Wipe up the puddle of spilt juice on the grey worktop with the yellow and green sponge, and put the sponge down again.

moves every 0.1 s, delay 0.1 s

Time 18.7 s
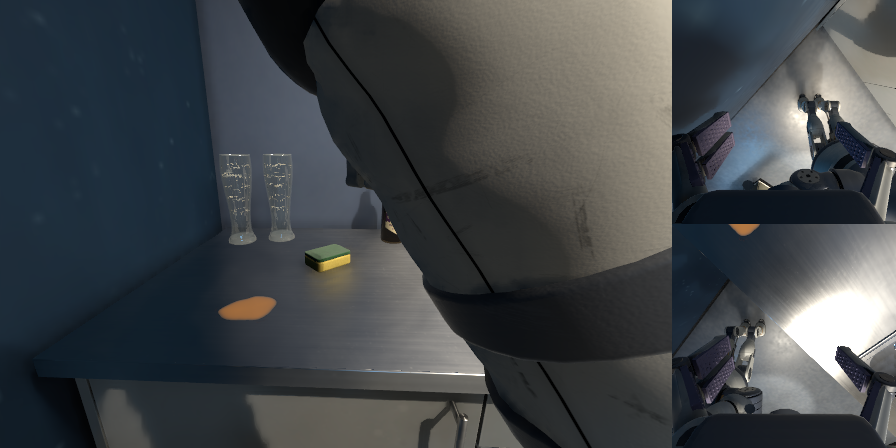C516 R519512332500600500574500567120e503487275 L409526221500600500574500567120e410501162

hold
R500501501
R502504503498501499500
R505510507496501497500e504499507
R507516513495502495500e507498511
R509522517494502494500e510499516
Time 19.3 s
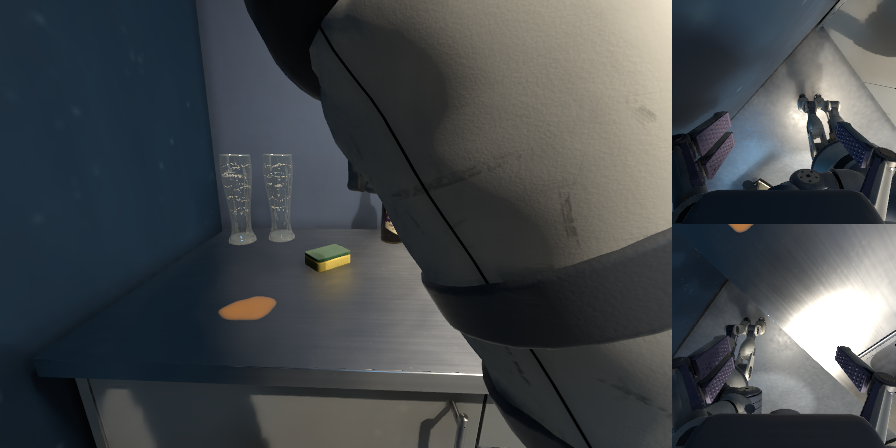C516 R521516335504600495575500566120e505487278 L409526221500600500574500567120e410501162

R510528520492502493500e512500521
R511532524492501491500e515501524
R510535528494499491500e517501526
R507540530496498492500e519503528
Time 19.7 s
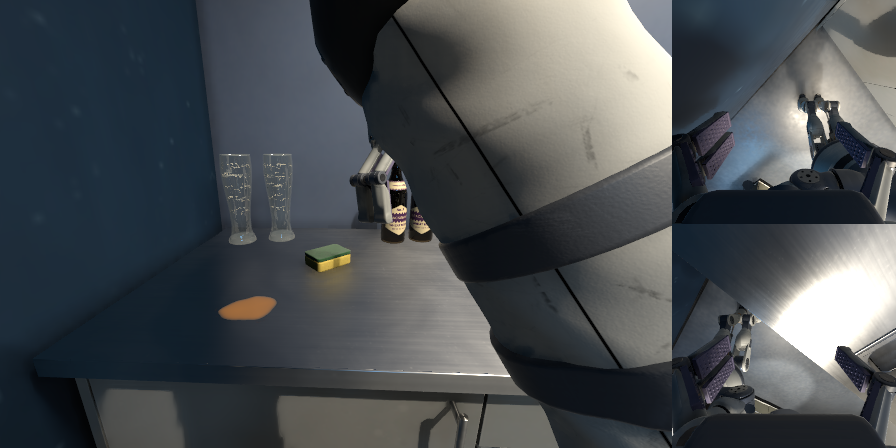C516 R525527344515598484576499565120e511488289 L409526221500600500574500567120e410501162

R502541532498496493500e522504528
R496540535502494496500e523506528
R489538537506494500500e525507527
R482535538509494503500e527509525
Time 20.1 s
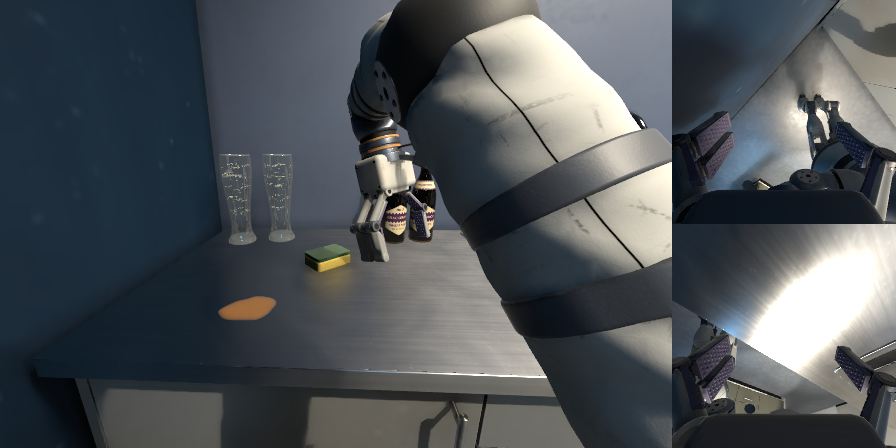C516 R524547360524596484571494570120e521491302 L409526221500600500574500567120e410501162

R476529539512494507500e528509524
R471521540514496511500e529510521
R469511539515498515500e529510519
R469503538516501518500e529510516
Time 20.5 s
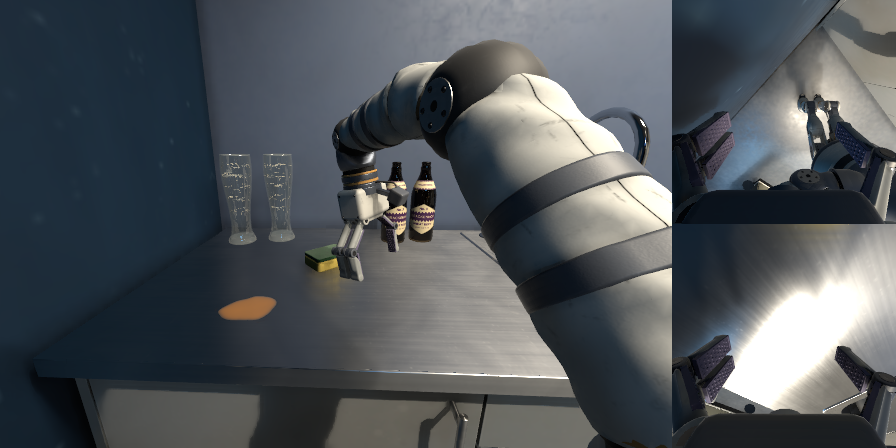C516 R513557377512599502568490573120e532496312 L409526221500600500574500567120e410501162

R471494536516503519500e528510513
R476488533515504519500e527510511
R481483531514505518500e525509508
R487481527512505516500e521507506
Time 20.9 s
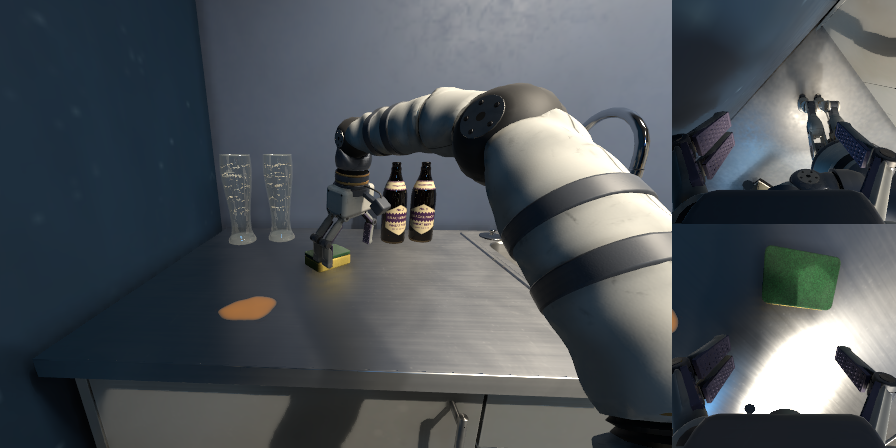C516 R503554389490597521574494567120e542501318 L409526221500600500574500567120e410501162

R491483522510505514500e518506505
R495487516507504511500e514505503
R498491510504503507500e509503502
hold
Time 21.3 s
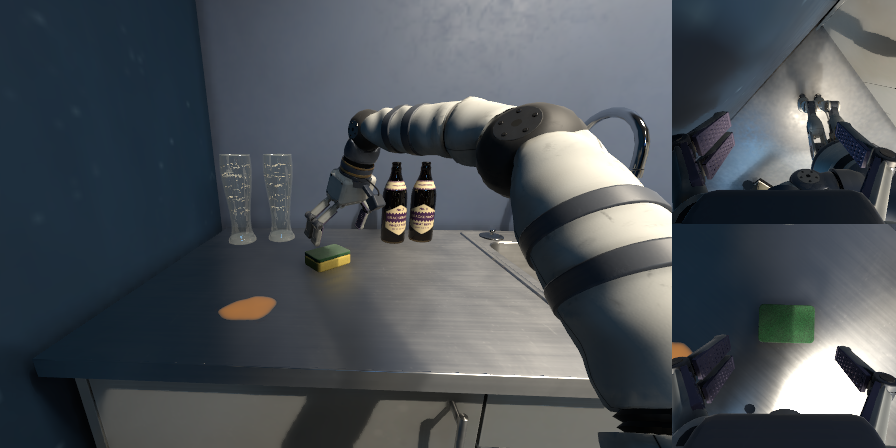C516 R500546398474590534579500561120e547504320 L409526221500600500574500567120e410501162

R499499501501500501500
hold
hold
R498509503
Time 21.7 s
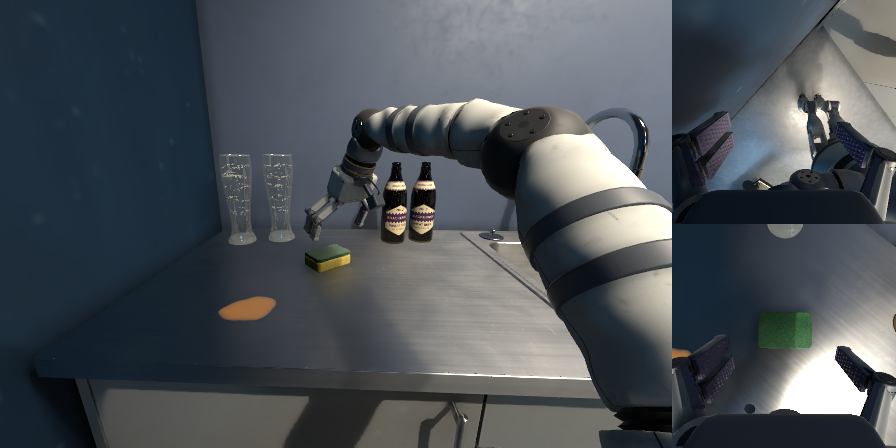C516 R499546398473590534579500561120e547504320 L409526221500600500574500567120e410501162

R494518507
R492524510
R491525510
R492524508
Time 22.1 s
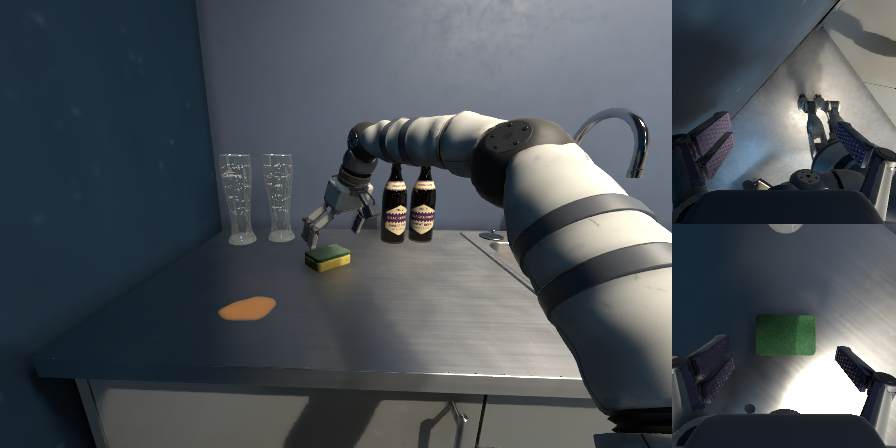C516 R497554401473590534579500561120e544508323 L409526221500600500574500567120e410501162

R493521508
R495517506
R496513505
R497509503
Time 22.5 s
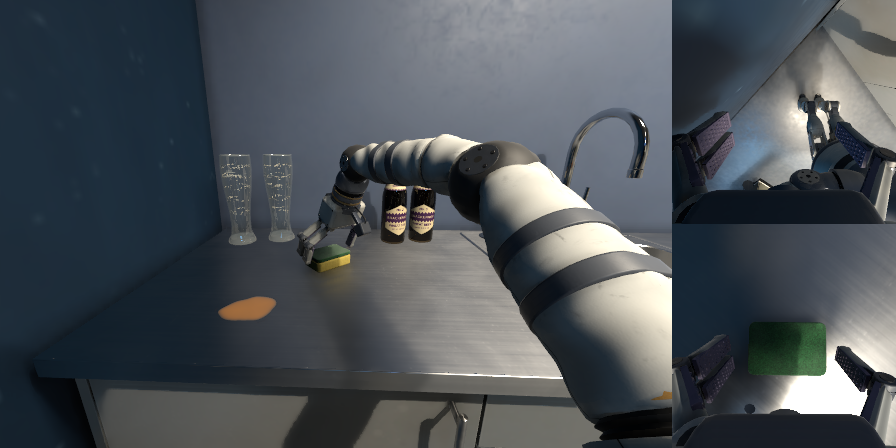C516 R494563404473590534579500561120e541512325 L409526221500600500574500567120e410501162

R498506503
R499504502
hold
hold
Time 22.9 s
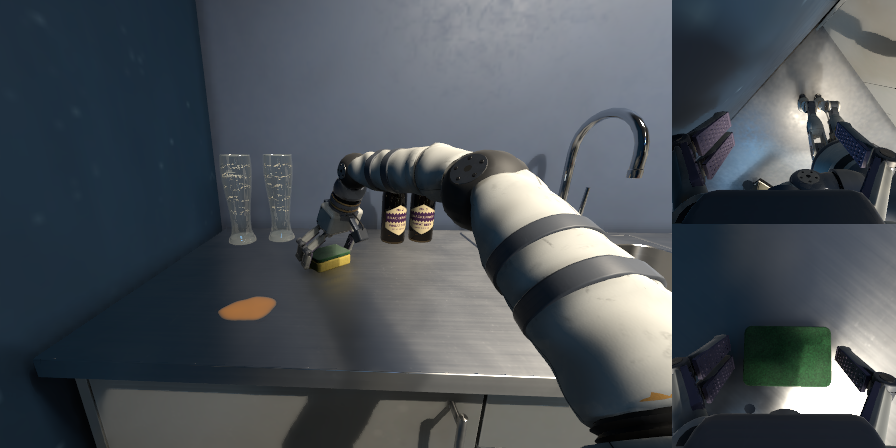C516 R493565405473590534579500561120e540514325 L409526221500600500574500567120e410501162

R500499500500500500464
hold
hold
hold
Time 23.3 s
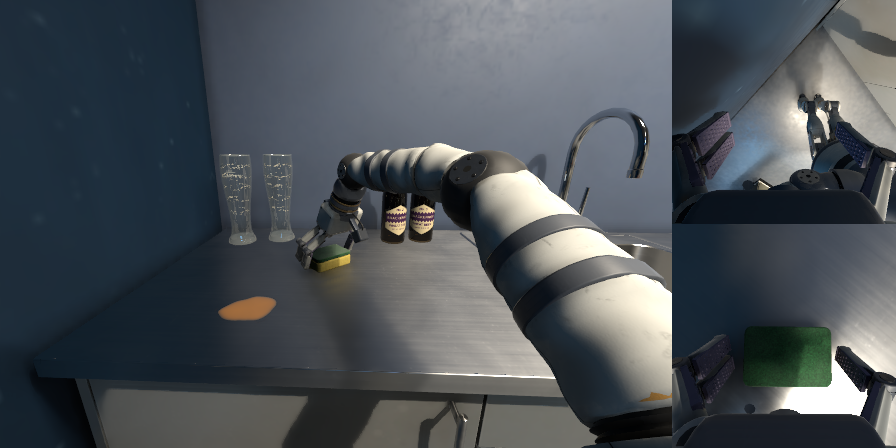C516 R493565405473590534579500561120e540514325 L409526221500600500574500567120e410501162

hold
hold
hold
hold
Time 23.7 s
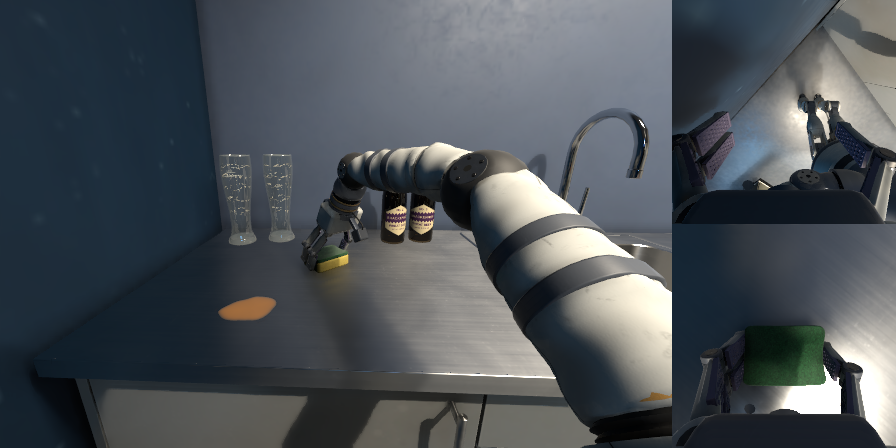C516 R493565406473590534579500561086e540514325 L409526221500600500574500567120e410501162

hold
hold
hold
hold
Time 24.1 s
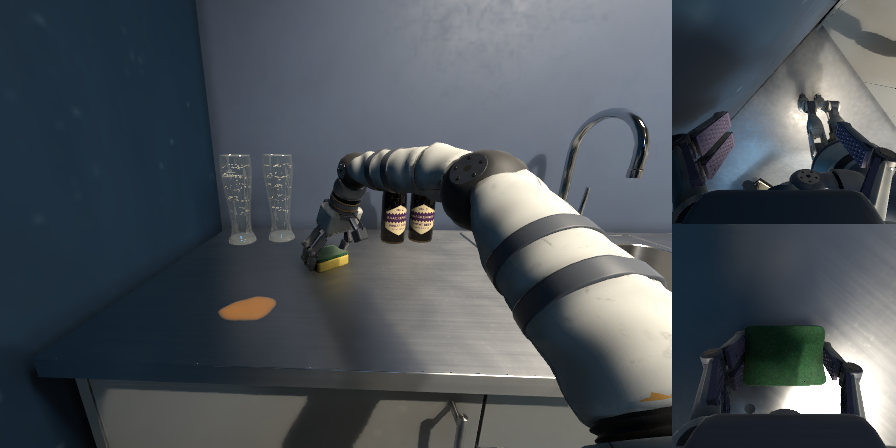C516 R493565405473590534579500561086e540514325 L409526221500600500574500567120e410501162

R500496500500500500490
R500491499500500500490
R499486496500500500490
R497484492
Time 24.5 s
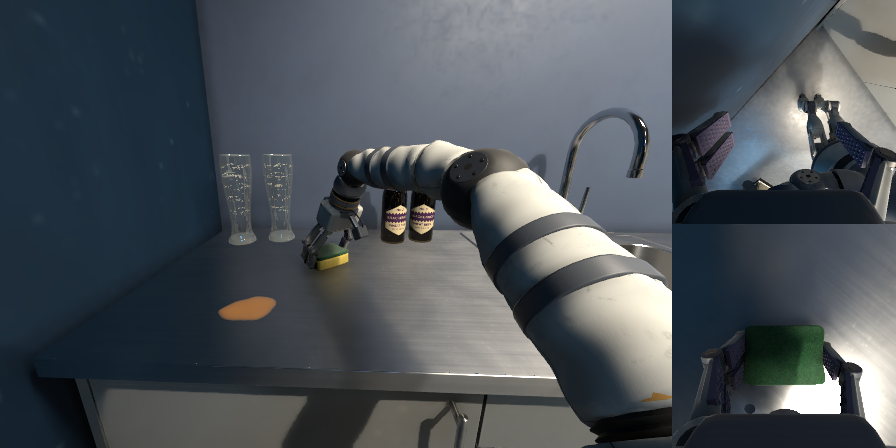C516 R493562405473590534579500561085e540512325 L409526221500600500574500567120e410501162

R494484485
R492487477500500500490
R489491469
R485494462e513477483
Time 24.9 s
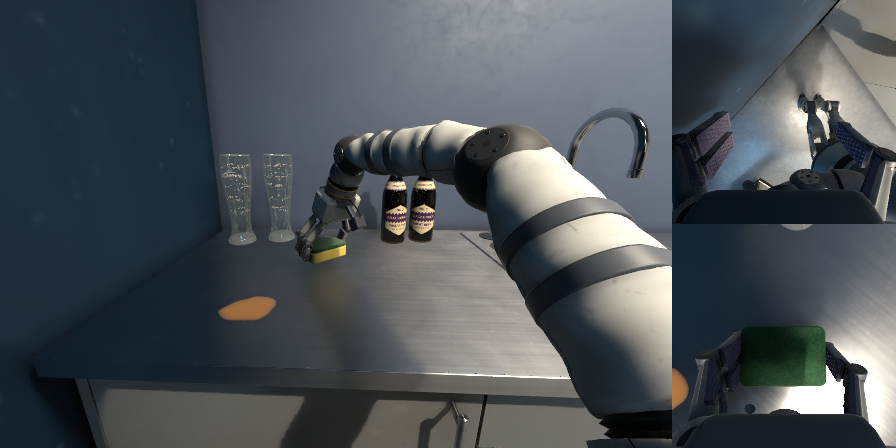C516 R490556397473590535579500561092e544503319 L409526221500600500574500567120e410501162

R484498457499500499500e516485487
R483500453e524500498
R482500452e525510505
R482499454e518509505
